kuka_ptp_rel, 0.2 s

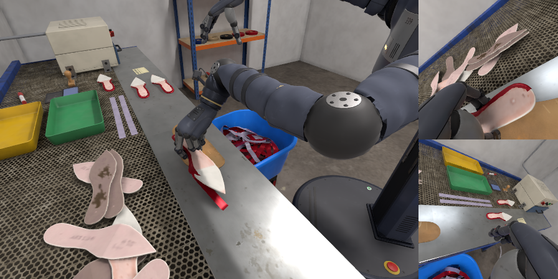R joints 109 15 -93 85 -107 81 -107, 602 12 266, 0 0 -100, 100 0 0, 96, tips 15 -12 123, 21 106 124, 4 106 125, -13 107 122, -28 104 102. L joints 72 47 -80 94 41 -95 101, 598 317 49, -1 0 -100, -58 -82 0, 26, tips 15 -25 124, 24 -66 125, 6 -65 124, -10 -43 56, -22 -42 51. Torso joints 535. Camera 381 769 447, 28 -76 -59, -95 -32 -4

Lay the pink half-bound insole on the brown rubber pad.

R: PTP_REL {A1 -0.04, A2 0.02, A3 -0.01, A4 -0.07, A5 0.00, A6 -0.05, A7 -0.07}
L: PTP_REL {A1 -0.04, A2 -2.70, A3 -0.03, A4 -1.84, A5 -0.83, A6 1.78, A7 -1.87}
L: GRIP(10.9)
